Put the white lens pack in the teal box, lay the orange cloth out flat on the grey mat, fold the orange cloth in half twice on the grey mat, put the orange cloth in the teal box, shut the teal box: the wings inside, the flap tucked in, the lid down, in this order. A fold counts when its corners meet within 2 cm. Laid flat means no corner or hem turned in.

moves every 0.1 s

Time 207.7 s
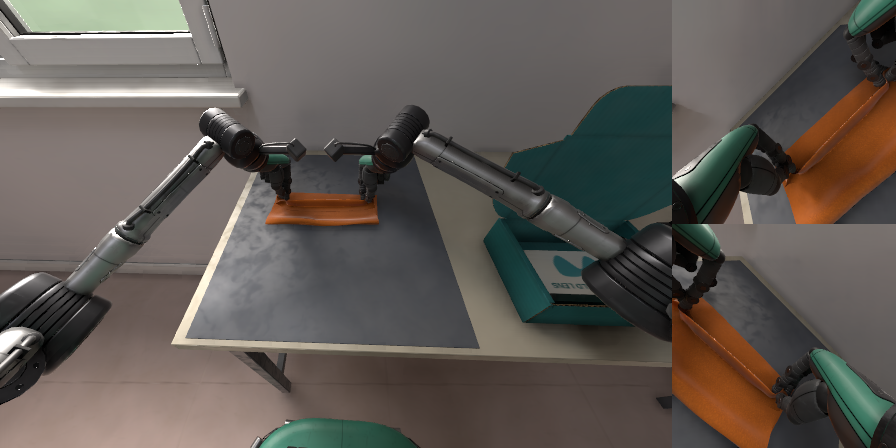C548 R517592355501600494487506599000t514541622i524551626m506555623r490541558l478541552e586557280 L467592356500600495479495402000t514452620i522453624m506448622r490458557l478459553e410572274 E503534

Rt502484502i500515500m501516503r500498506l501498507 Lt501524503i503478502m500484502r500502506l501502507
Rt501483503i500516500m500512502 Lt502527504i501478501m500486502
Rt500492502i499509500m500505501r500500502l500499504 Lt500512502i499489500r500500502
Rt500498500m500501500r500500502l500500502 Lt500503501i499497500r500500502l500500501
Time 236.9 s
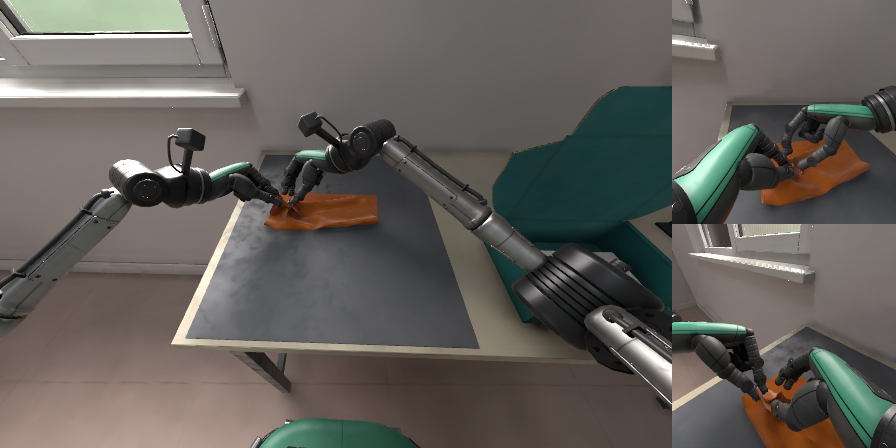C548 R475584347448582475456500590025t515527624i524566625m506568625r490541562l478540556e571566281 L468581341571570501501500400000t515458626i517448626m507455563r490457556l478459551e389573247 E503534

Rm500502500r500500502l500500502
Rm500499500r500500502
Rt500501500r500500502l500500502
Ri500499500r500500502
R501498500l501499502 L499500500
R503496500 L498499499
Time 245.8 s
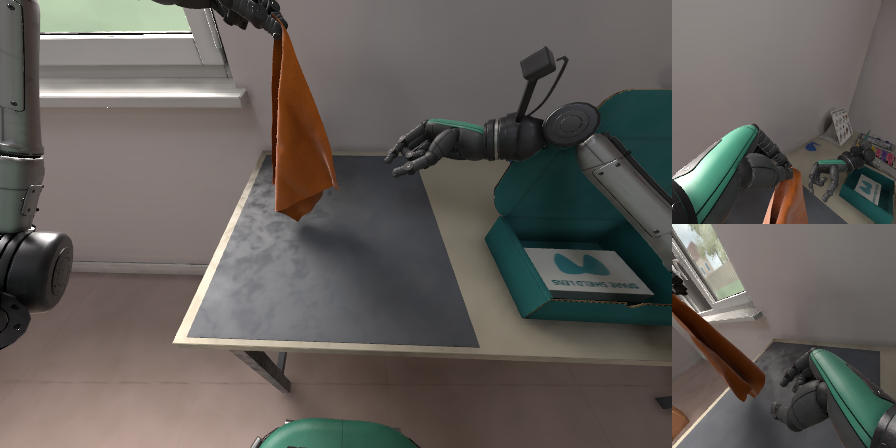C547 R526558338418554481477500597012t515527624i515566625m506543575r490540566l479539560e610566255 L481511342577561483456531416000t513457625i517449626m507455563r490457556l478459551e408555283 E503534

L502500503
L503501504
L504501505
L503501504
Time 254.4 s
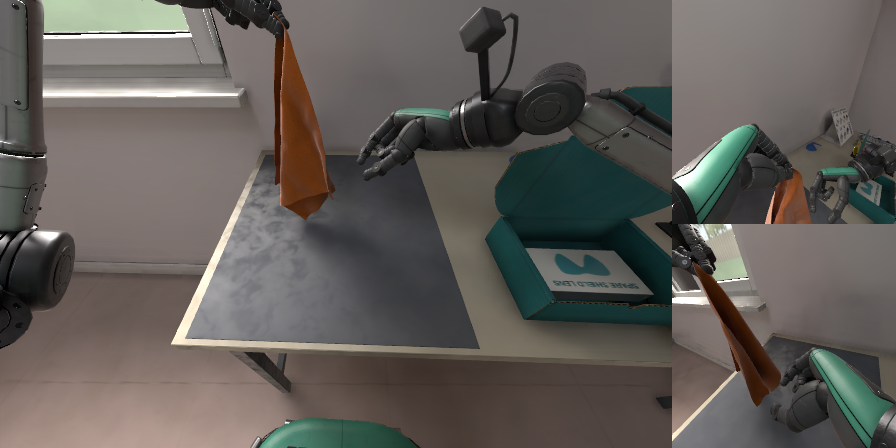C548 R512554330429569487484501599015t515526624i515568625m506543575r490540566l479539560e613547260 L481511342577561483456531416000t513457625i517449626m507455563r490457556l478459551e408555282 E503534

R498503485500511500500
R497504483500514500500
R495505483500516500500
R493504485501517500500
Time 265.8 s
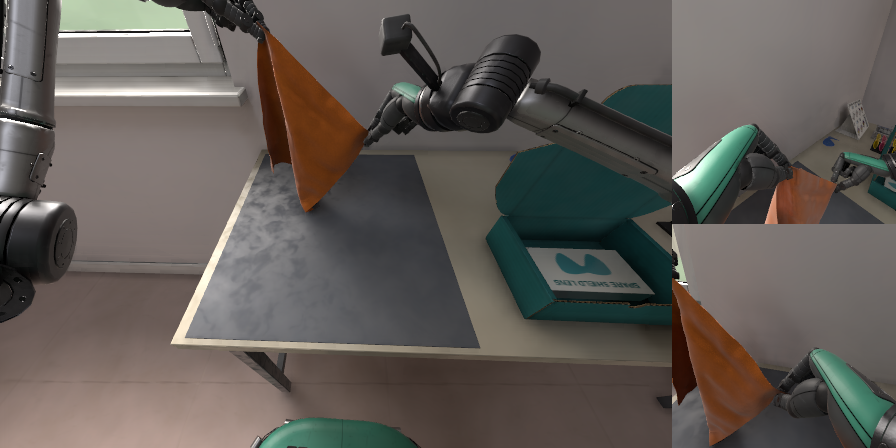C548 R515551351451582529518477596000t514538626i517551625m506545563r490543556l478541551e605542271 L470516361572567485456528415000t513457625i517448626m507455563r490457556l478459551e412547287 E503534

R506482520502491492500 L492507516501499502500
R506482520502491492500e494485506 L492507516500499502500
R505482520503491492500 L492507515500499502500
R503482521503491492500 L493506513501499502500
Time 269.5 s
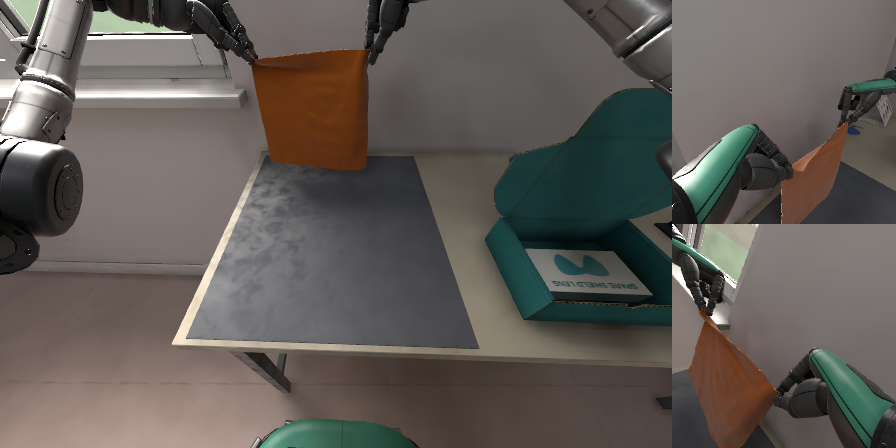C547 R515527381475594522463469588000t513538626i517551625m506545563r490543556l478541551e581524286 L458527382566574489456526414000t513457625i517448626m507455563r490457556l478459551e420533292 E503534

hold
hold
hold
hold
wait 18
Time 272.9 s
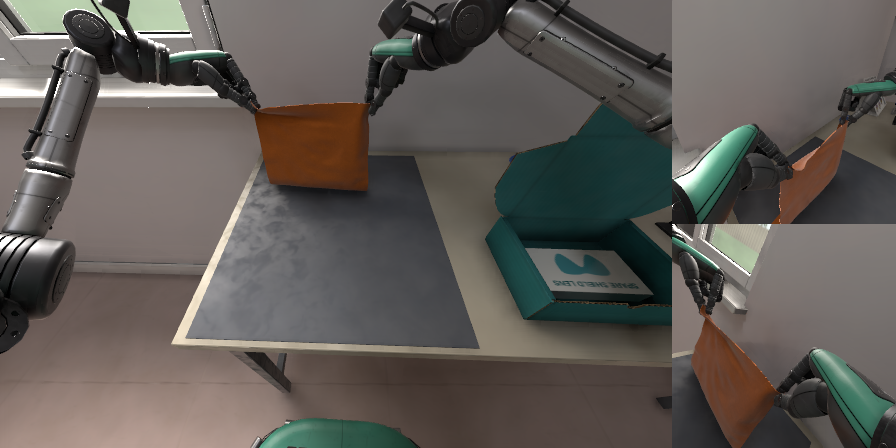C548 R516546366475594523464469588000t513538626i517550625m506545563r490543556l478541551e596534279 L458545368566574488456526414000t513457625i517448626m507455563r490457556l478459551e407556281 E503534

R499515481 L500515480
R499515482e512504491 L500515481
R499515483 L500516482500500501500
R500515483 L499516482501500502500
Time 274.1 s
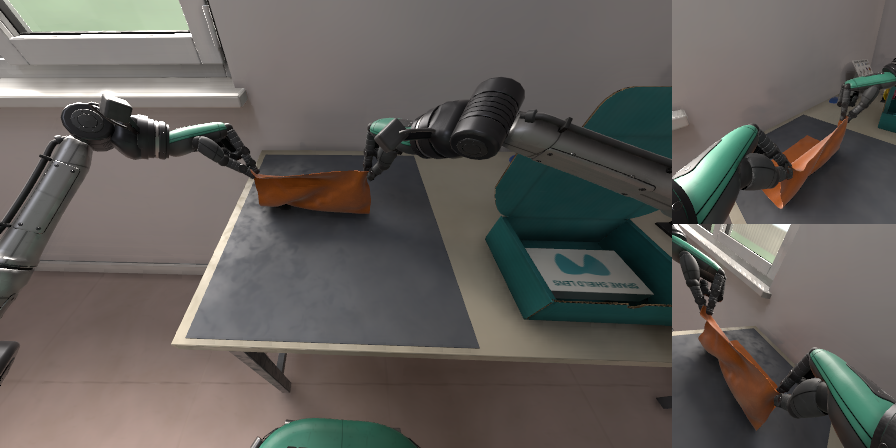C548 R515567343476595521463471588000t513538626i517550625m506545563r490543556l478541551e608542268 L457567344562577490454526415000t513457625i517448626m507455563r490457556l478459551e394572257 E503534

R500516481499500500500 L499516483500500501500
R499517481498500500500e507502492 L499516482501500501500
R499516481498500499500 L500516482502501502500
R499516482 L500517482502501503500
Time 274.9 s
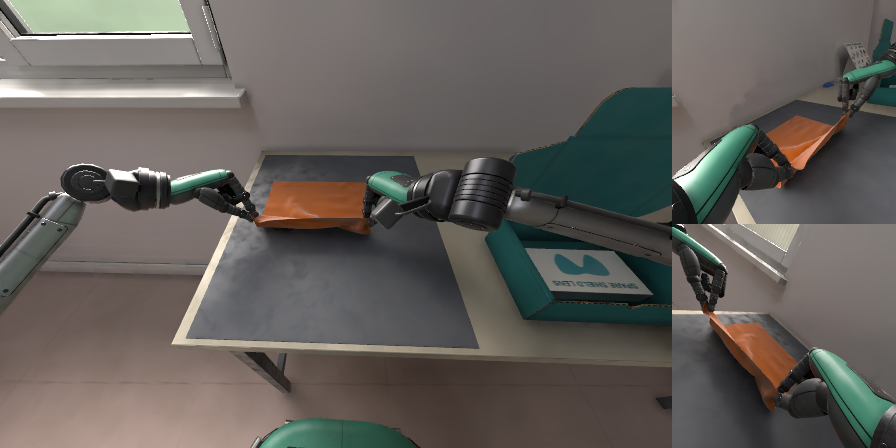C548 R515583327478596517463475589000t513538626i517550625m506545563r490543556l478541551e613547261 L457582329556583494451526417000t513457625i517448626m507455563r490457556l478459551e387574240 E503534

R499515484498500499500 L499515482502501504500
R499514483 L500513480502501504500
R499512481499500499500 L500512479502501503500
R499511480498500499500 L499511480501500503500
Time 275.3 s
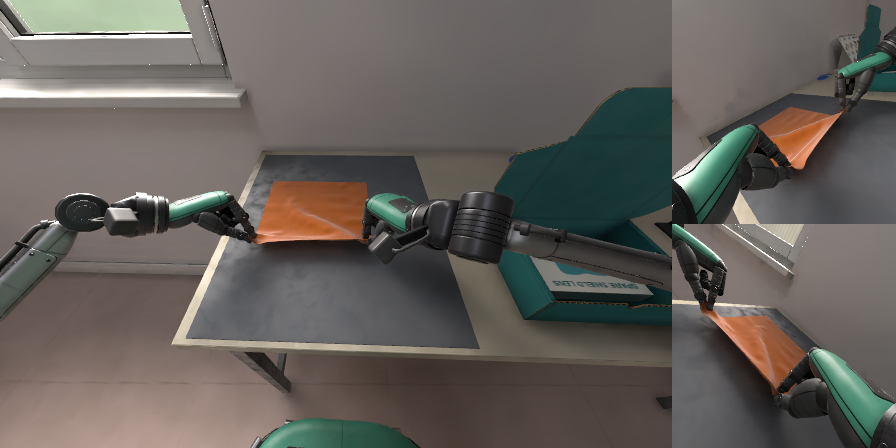C548 R514588319479597515462478590000t513538626i517550625m506545563r490543556l478541551e614550259 L456588321551586496449526418000t513457625i517448626m507455563r490457556l478459551e385574230 E503534

R499509482 L499508481501500503500
R499507485 L500506483
R500504489 L500504487500501501500
R500502491499500500500 L500502491500501501500
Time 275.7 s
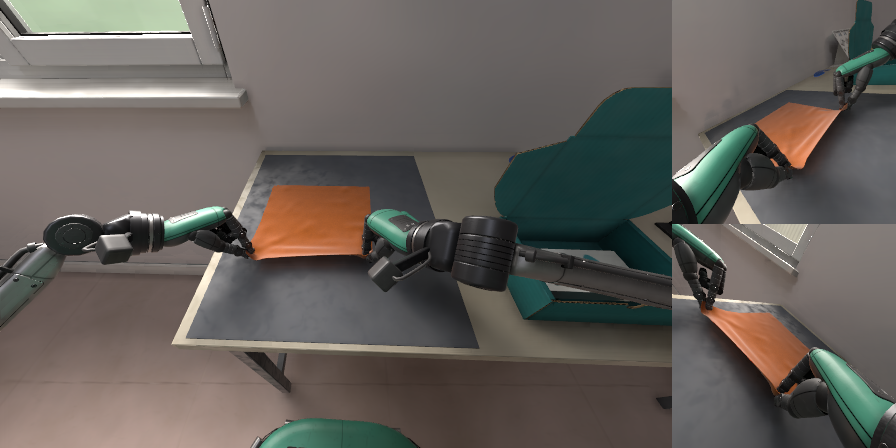C548 R514591313479597514462479590000t513538626i517550625m506545563r490543556l478541551e615551256 L456591314549587496448526418000t513457625i517448626m507455563r490457556l478459551e385574223 E503534

R499501495 L500501495500500501500
L500500498
R500500500
hold
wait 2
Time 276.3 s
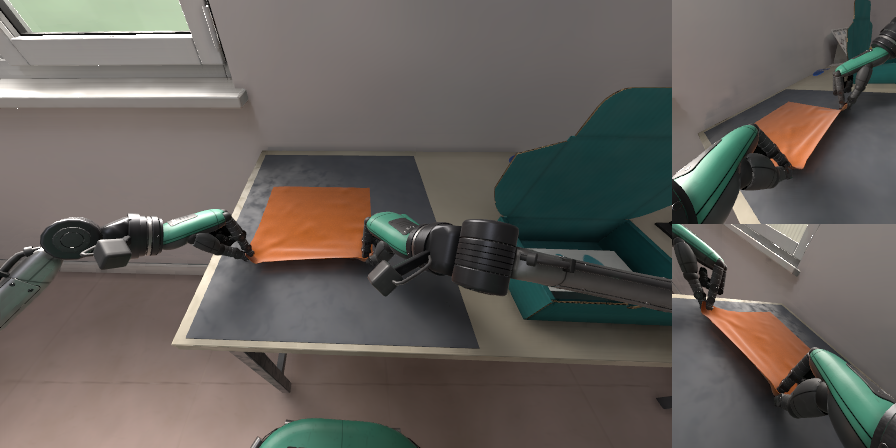C548 R514591312479597513462479590000t513538626i517550625m506545563r490543556l478541551e615551256 L456591313549587497448526418000t513457625i517448626m507455563r490457556l478459551e385574222 E503534

R500496500 L500496500
R500492501499501499500 L500492501499499501500
R499488503498502499500 L500487503498498502500
R499485505498502499500e496491510 L501484505497497502500
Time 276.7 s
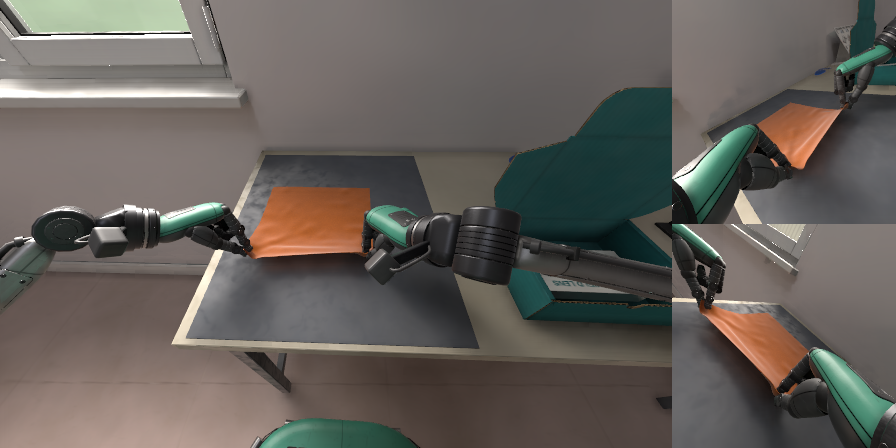C548 R514588313480597512464481591000t513538626i517550625m506545563r490543556l478541551e614550258 L456587314547588496449523417000t513457625i517448626m507455563r490457556l478459551e383572224 E503534

R500483506498503499500 L501482507496496502500
R500481508497503498500 L501481509496496502500
R501481510496503498500 L501481512496496502500
R501482512496504498500 L501483513496495502500
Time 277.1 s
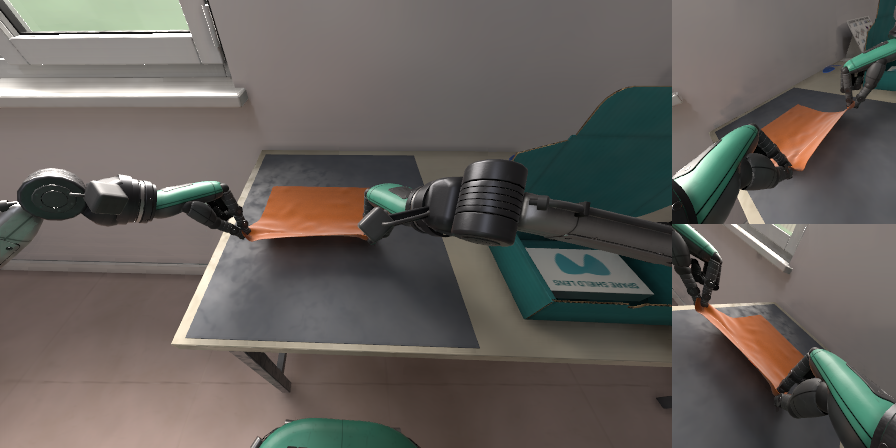C548 R514580316483598508468487594000t513538626i517550625m506545563r490543556l478541551e612546262 L456579318545589493454516413000t513457625i517448626m507455563r490457556l478459551e380566232 E503534

R501483515497504498500 L502483515495495503500
R501483517497504498500 L501483518495495503500
R500485519497504498500 L501484520496495503500
R499487521497504498500 L503487520496495502500
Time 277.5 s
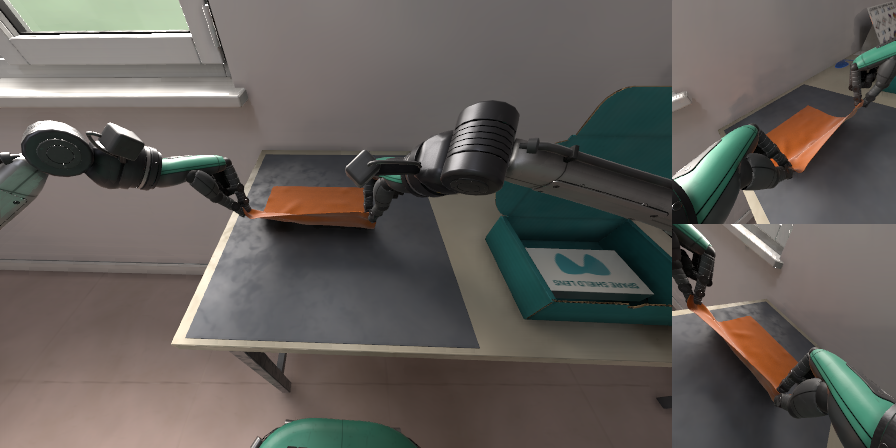C548 R514573324487599504473492596000t513538625i517550625m506545563r490543556l478541551e608543268 L457572326541590490460508409000t513457625i517448626m507455563r490457556l478459551e381561243 E503534

R500490522497504498500 L503491520496495502500
R501493521496504498500 L502494521496495503500
R501497521496504498500e489493511 L502497521495495503500
R502500521497504498500 L503499521495495503500
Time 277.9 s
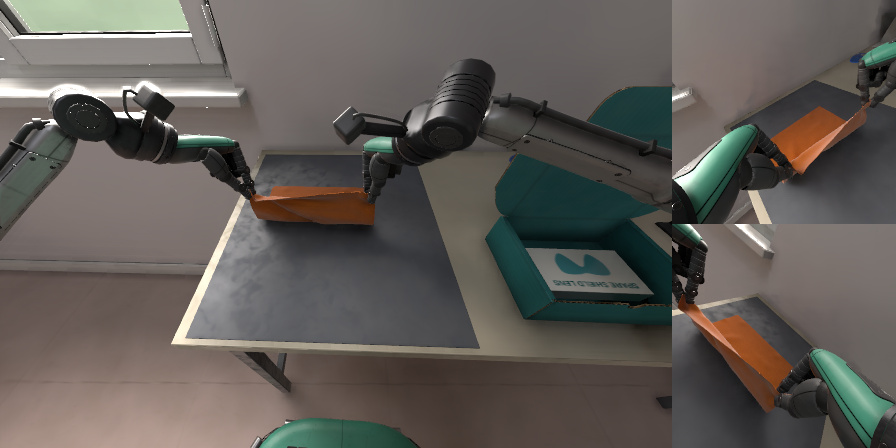C548 R515571334490599499479499598000t513538625i517550625m506545563r490543556l478541551e602541274 L458570335539591485467499406000t513457625i517448626m507455563r490457556l478459551e386562255 E503534

R502502521497505498500 L503501522495495503500
R502503522496505498500 L503501523495494503500
R502503523496505498500 L503503523495494504500
R502503522496505497500 L504504522495495504500
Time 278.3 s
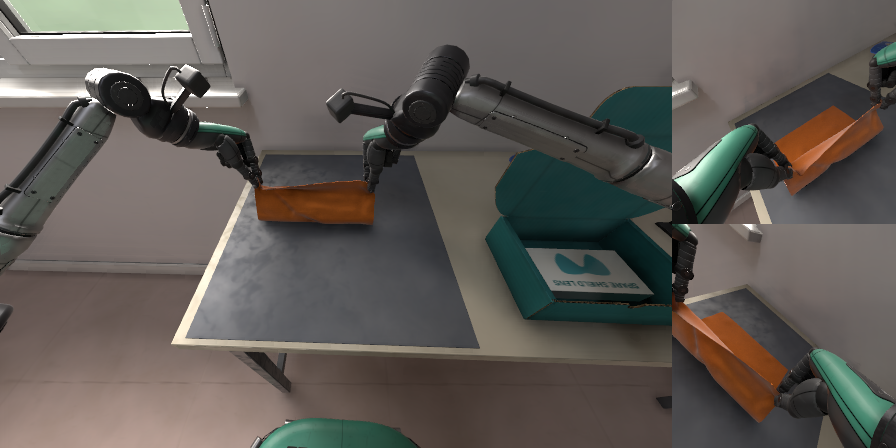C548 R516572343493599493486506599000t513538625i517550625m506545563r490543556l478541551e596540278 L459571345536591481475489404000t513457625i517448626m507455563r490457556l478459551e393563266 E503534

R502504521497504497500 L503505521496495503500
R502506520497504498500 L501506520496494503500
R502509519497504498500 L501509520496495503500
R502510519497504498500 L502511520496495503500
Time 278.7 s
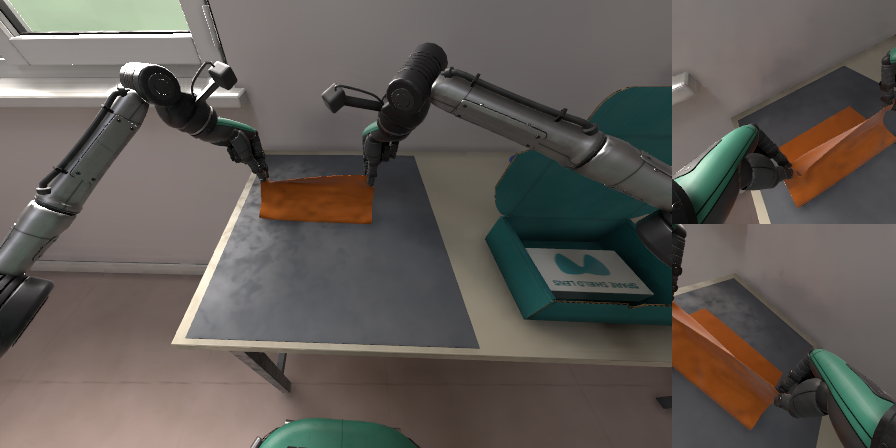C548 R517575352496599488492512599000t513538625i517550625m506545563r490543556l478541551e589540282 L460575354533591477482482403000t513457625i517448626m507455563r490457556l478459551e400562273 E503534

R502512518497504498500 L502513519496495503500
R502514517497504498500 L502514518496495503500
R502516515497504498500e486500506 L501516516496495503500
R501517515498504498500 L501517515496496503500
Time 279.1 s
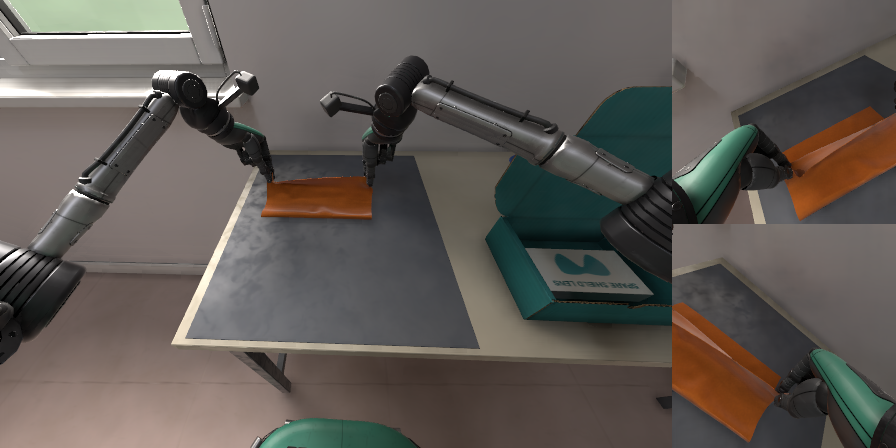C548 R518582359498598483499517598000t513538625i517550625m506545563r490543556l478541551e583540285 L460582362531591472490474404000t513457625i517448626m507455563r490457556l478459551e407561279 E503534

R500518514498504498500 L502517514497496503500
R500519513498503499500 L502517512497496502500
R500516511499502499500 L501515509498497501500
R501513508 L500514507499499501500
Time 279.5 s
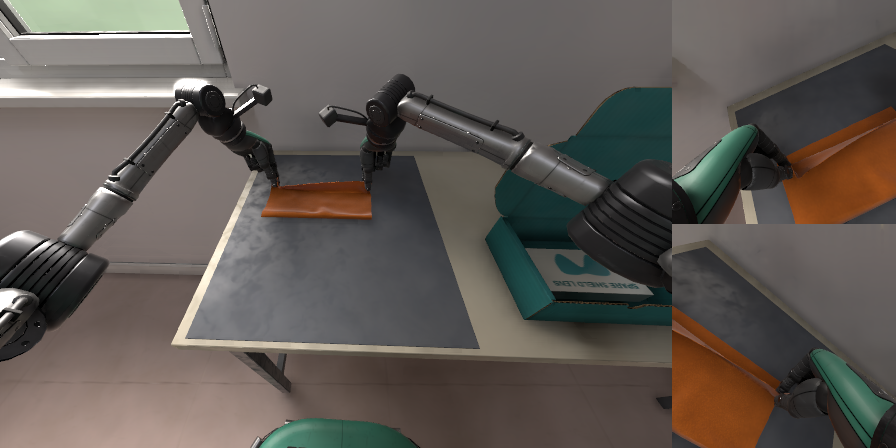C548 R518590364499598480503520598000t513538625i517550625m506545563r490543556l478541551e576542287 L461589367530590470495470405000t513457625i517448626m507455563r490457556l478459551e412561282 E503534

R501510504500501500500 L500511505499499501500
R501507503 L501508503
R500504501 L500504501
R500501500
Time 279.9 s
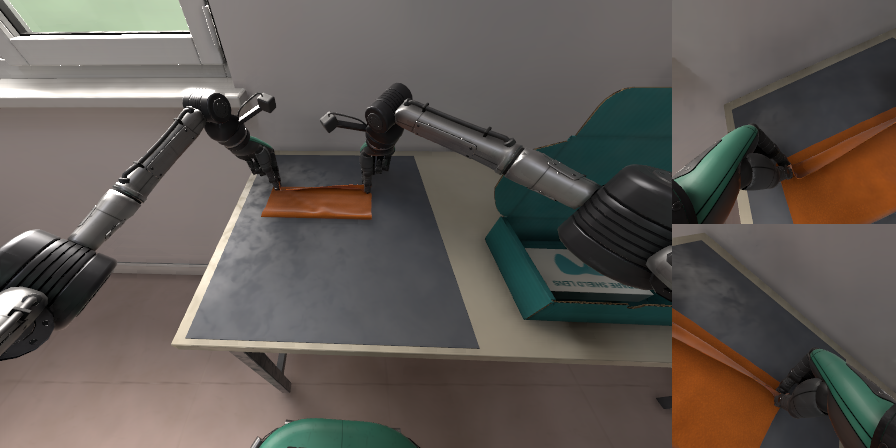C548 R518593366499598480504520598000t513538625i517550625m506545563r490543556l478541551e575544287 L461592368530590469496469405000t513457625i517448626m507455563r490457556l478459551e414561283 E503534

hold
hold
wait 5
R500499502t505531487i505474487 L500500502
R500499505t504521491i503483492m500500502r500499502l500499501 L501500504t504482492i504519491m500500502r500500502l500500501
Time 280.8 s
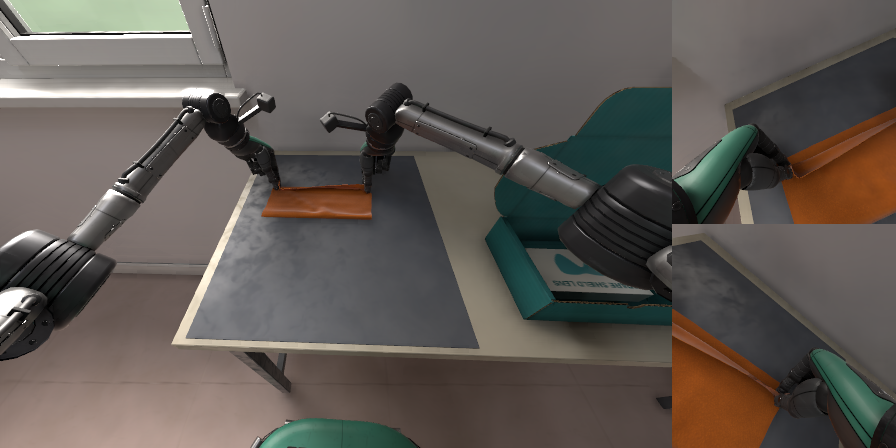C548 R518593366499598480504520598000t513538625i517550625m506545563r490543556l478541551e575544288 L461592368530590469496469405000t513457625i517448626m507455563r490457556l478459551e414561283 E503534

R500500506t503503497i500502498m500499507r500498507l501499503 L501500505500500501500t502501498i500498499m500501507r500501504l501501503
R500500505499500499500t502490499i498514500m500499507r500498506l501498507 L500500505t502513500i499487500m500500508r500501506l501502507
Rt502488499i498516500m500500506l500499505 Lt502516499i499485499r500501504l500501504
R500500500500500500500t502487500i498516500m500500502r500500502l500499503 L501499501t501516500i498485500m500499503l500501502
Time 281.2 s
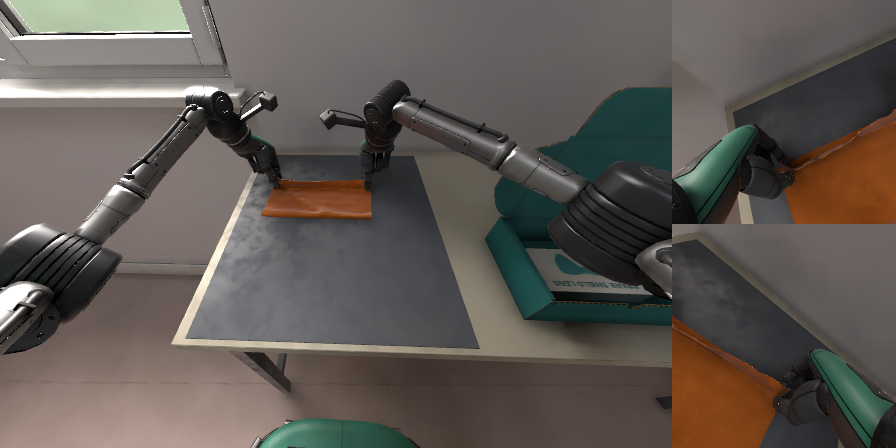C548 R518593368499598479504521598005t515532624i516561625m506544570r490541562l479539556e572543288 L461592370529591469496469405004t515466625i516439625m507455571r490459562l479460557e416560284 E503534

Rt500494500i499506500m500500502r500500502l500500502 Lt500508500i499494500m500500502r500500502l500500502
Rt500499500m500500502r500500502 Lt500502500
Rm500500502r500500502l500500502 Li500502500r500500502
R499499500t500498500i500502500m500500502r500500502 Lt500501500i500499500m500501501r500500502l500500502
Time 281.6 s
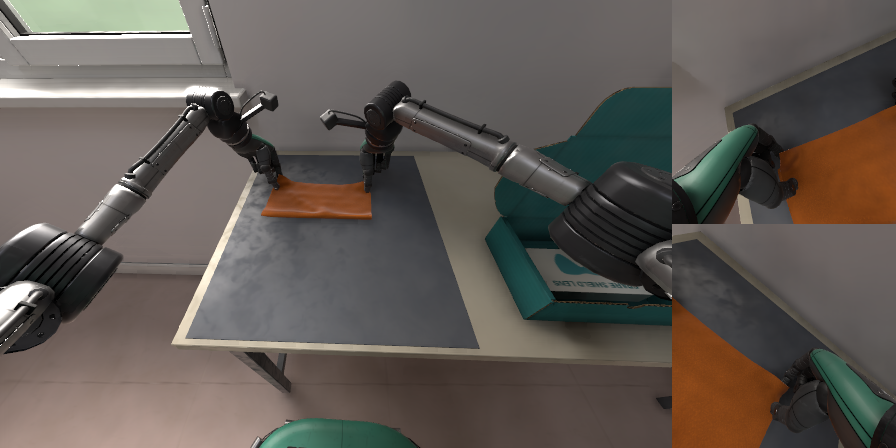C548 R518593368499598479504521598014t515527624i515567625m506544572r490541564l478539559e573543288 L461592370529591469496469405015t515474624i515433625m507456573r490459564l479460558e416560284 E503534

R500497502t500492500i500507500m500500502l500500501 L499498501t500507500i500493500
R500494503t500487500i500513500 L499495503t500512500i500488500m500501501r500501501
R500491503t500489500 L500491504t500512500i500488500r500501501
R500488502t500493500 L501488503i500493500
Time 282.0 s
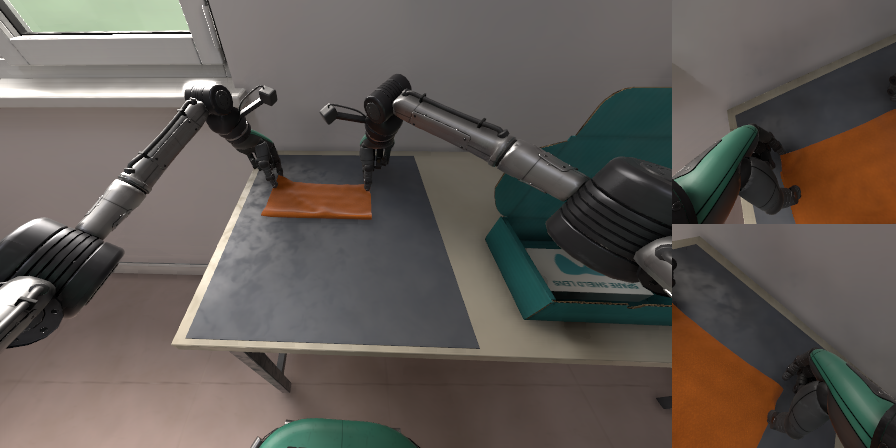C548 R518590369499598479504521598032t515515624i515580625m506544574r490541566l478539559e571542289 L461590372529591469496469405032t515485624i515421625m507457574r490460566l479461560e417559285 E503534

R499483499 L501483499
R497478495499500500500 L502479495501500501500
R497481492 L502481492501501502500
R497488491499500500500e505493500 L502486489500501502500
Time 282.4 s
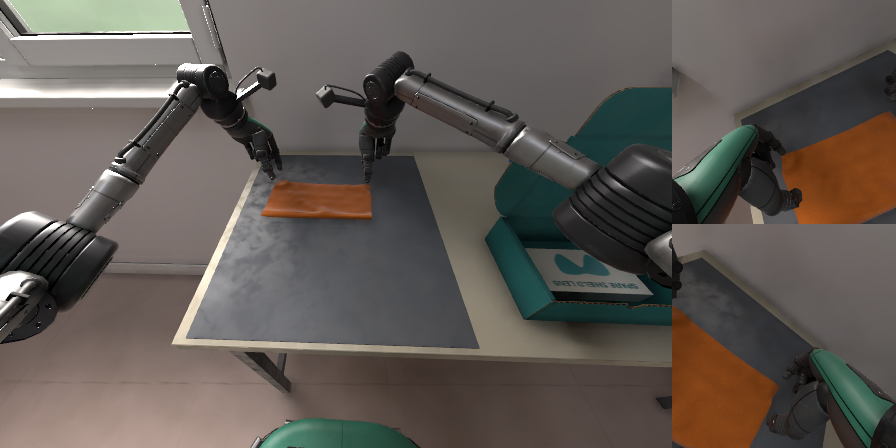C548 R517582367499598478504522598034t515513624i515581625m506544574r490541566l478539559e572539289 L462582369527591470496470405034t515487624i515420625m507457574r490460566l479461560e416557286 E503534

R498494489 L501492488500500502500e491499496
R498497488499500500500 L501497486
R497497485498500501500 L501499484500501501500
R497499482 L501501482500501501500
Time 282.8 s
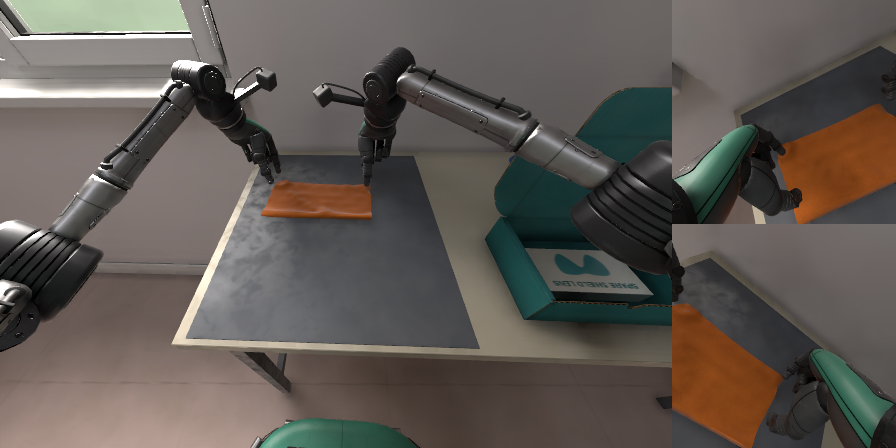C548 R516581361498597476504524597034t515513624i515581625m506544574r490541566l478539559e575538288 L462581363525592470496470405034t515487624i515420625m507457574r490460566l479461560e412558284 E503534

R497499479 L501500480
R497499477499500500500 L502501477500501501500
R496499478 L502500478
R497500480498500500500 L501499481500500501500
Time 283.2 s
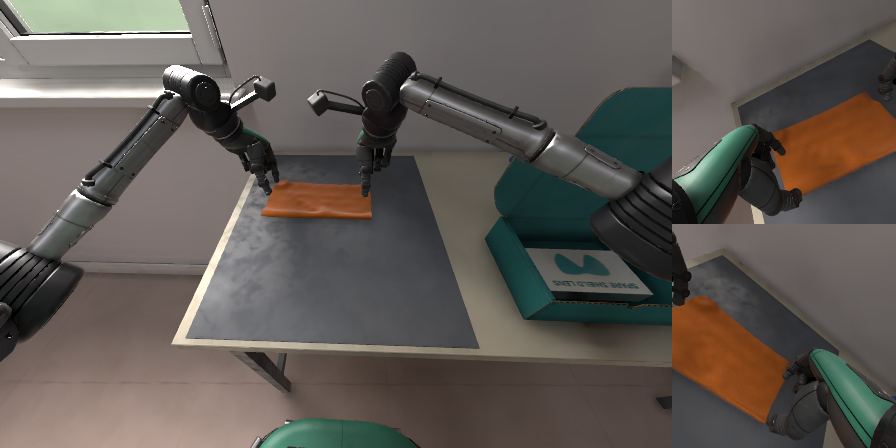C548 R514581352498597476504524597034t515513624i515581625m506544574r490541566l478539559e580540286 L463581354524593471496471404034t515487624i515420625m507457574r490460566l479461560e406561279 E503534

R498501484 L501499484
R499501488 L500499488
R499500493 L500500493
hold
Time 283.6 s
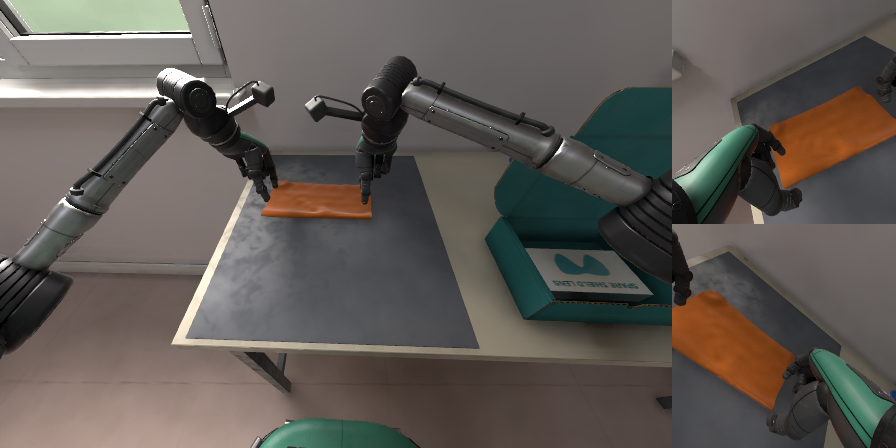C548 R514581347498597475504525597034t515513624i515581625m506544574r490541566l478539559e582540285 L463581350524593471497471404034t515487624i515420625m507457574r490460566l479461560e404562276 E503534

L500499499
hold
R500500500t500499500i500501500 Lt500501500i500499500
R499501499501500500500t500493500i500507500 L501501500502500500500t500506500i500493500
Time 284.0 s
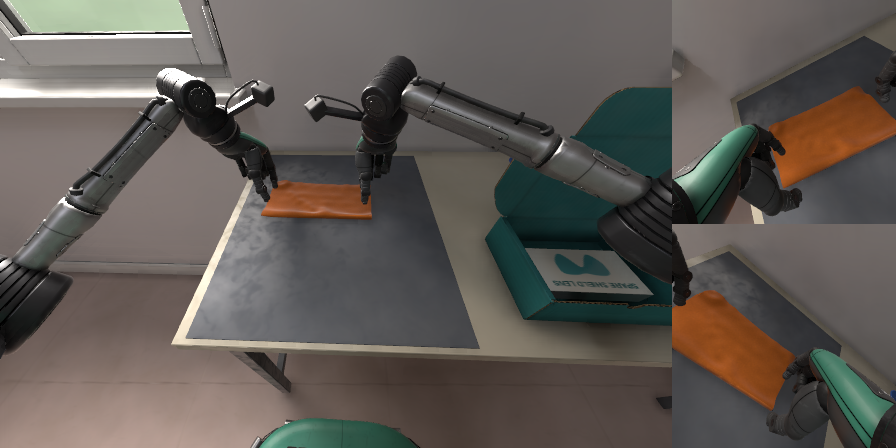C548 R514581347498597475504525597035t515513624i515581625m506544574r490541566l478539559e582540285 L463581349524593471497471404035t515488624i515419625m507457574r490460566l479461560e404562276 E503534

R498502499502500500500t500488500i500512500 L503502500503501501500t500512500i500488500
R498504499503500499500t500484500i500516500 L503504499504501501500t500516500i500484500
R497506499504500499500t500483499i500516499 L504507498506500501500t500518499i500484499
R497508498506500500500t500486499i500513499 L504509498508500501500t500514498i500487498
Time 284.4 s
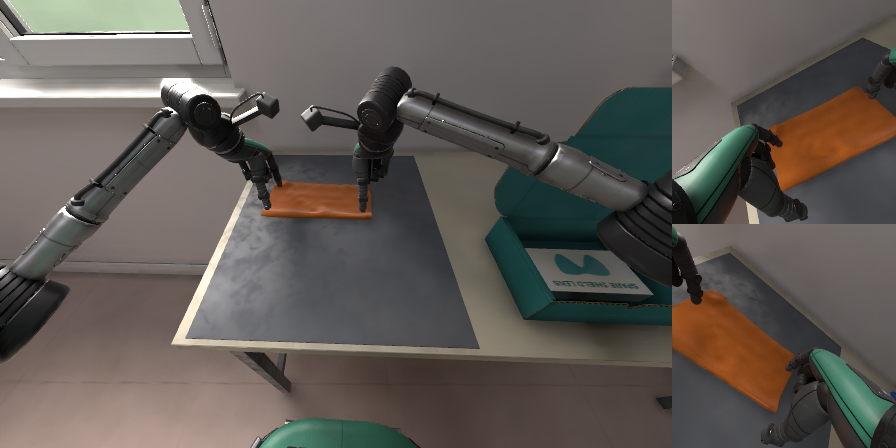C548 R513584347499598480504520598063t514494624i515600625m506544574r490541566l478539559e583541285 L464584349522595478496479402064t515507624i515400625m507457574r490460566l479461560e403563274 E503534

R498508497507500500500 L505509499509501502500
R499510497505500500500e505502498 L504510499507501501500
R501511499 L503510499
R501510500 L502510499
